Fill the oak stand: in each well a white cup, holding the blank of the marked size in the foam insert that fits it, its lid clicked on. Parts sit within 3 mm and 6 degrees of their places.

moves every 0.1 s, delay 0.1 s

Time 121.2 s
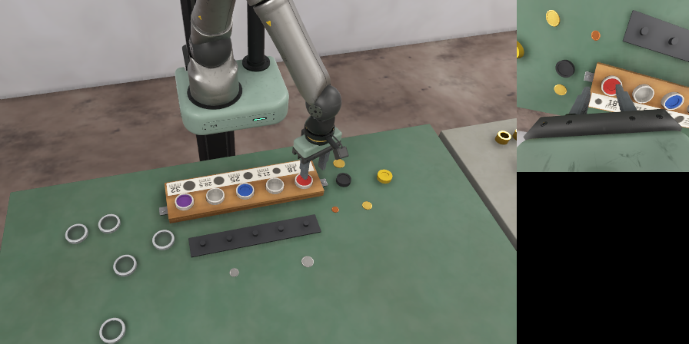C550 R539713431500600500418500443047e489588467

R541507508500483500500
R532513506500485500500
R519516504500491500500
R509516502
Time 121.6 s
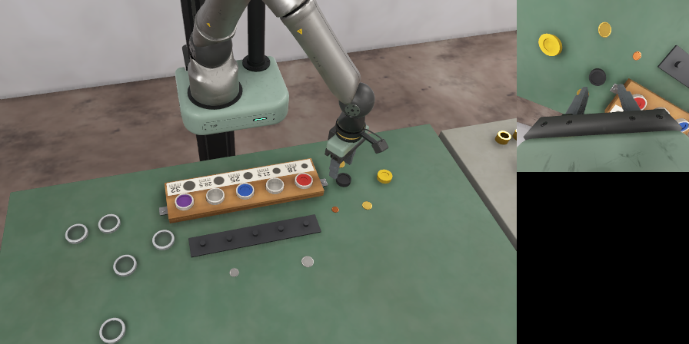C550 R556715434500600500435500424055e498593461

R503509500
R500503500
hold
hold
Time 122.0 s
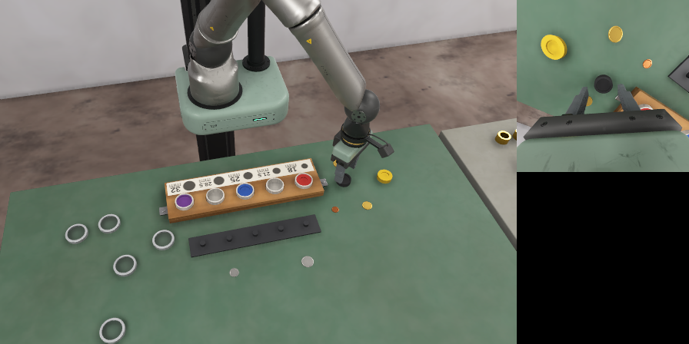C550 R559720435500600500437500423055e501596459

R500506499
R500513498500500500497
R500513498
R500509500500500500497
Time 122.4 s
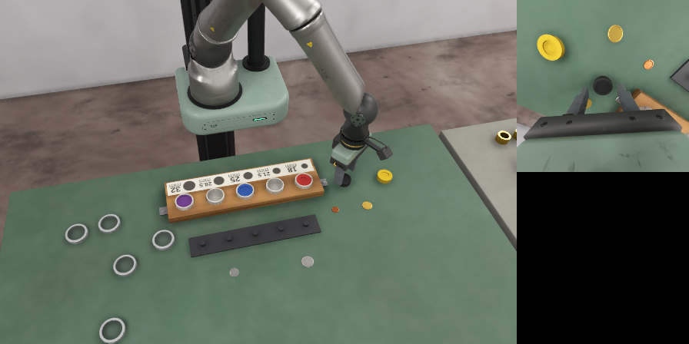C550 R559723434500600500436500423052e503597458

hold
R500501500
hold
R500500500500500500497
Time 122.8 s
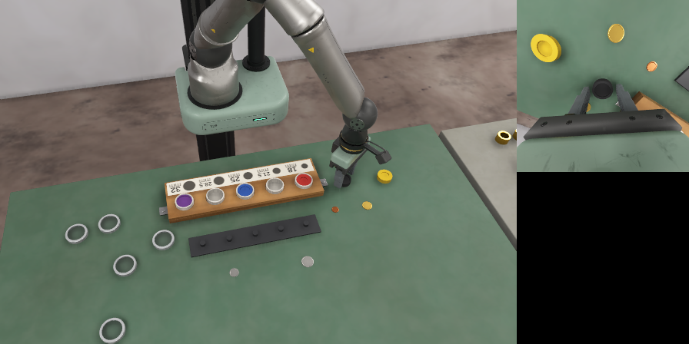C550 R559725434500600500436500423049e504598457

hold
R500500500500500500497
hold
R500500500500500500497
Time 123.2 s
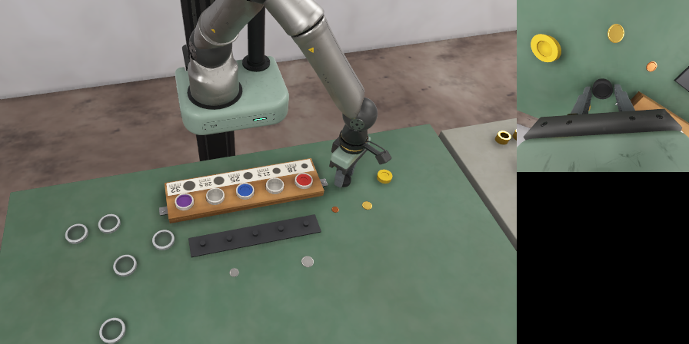C550 R559725434500600500436500423043e504598457

hold
R500500500500500500497
hold
R500500500500500500497
hold
R500495500
